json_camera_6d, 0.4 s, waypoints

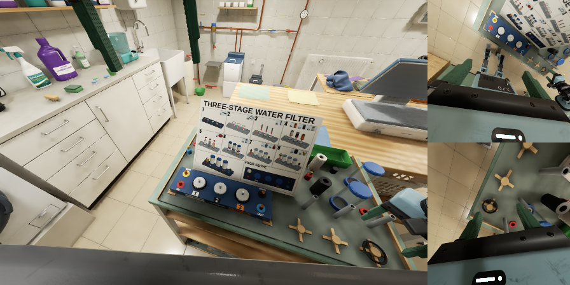R 426 222 350, -1 70 71, -45 -64 63, 75. L -87 -124 207, 8 74 67, 100 -10 -1, 110. Base. Head 3 45. Camera 1393, 0 -71 -71
{"right": {"position": [0.426, 0.222, 0.350], "rotation": [-0.892, 0.317, -0.321, -0.452, -0.636, 0.626], "gripper": 0.075}, "left": {"position": [-0.087, -0.124, 0.207], "rotation": [-0.061, -0.665, 0.744, 0.995, -0.099, -0.007], "gripper": 0.110}, "base": [0.000, 0.000, 0.000], "head": [0.052, 0.784]}

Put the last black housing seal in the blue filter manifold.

{"right": {"position": [0.469, 0.286, 0.379], "rotation": [-0.900, 0.311, -0.306, -0.436, -0.635, 0.637], "gripper": 0.075}, "left": {"position": [-0.086, -0.124, 0.206], "rotation": [-0.061, -0.665, 0.744, 0.995, -0.098, -0.007], "gripper": 0.110}, "base": [0.000, 0.000, 0.000], "head": [0.052, 0.784]}
